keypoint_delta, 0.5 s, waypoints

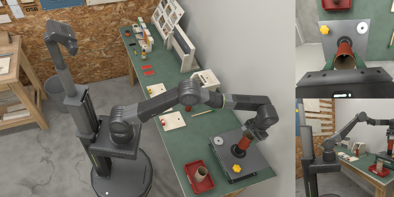R 555 1012 529, 0 100 0, -35 0 94, 54. Base. Camera 1288, 1 79 62, 100 -2 0

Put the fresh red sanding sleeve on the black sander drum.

R500562500498500504502500496 B500500500
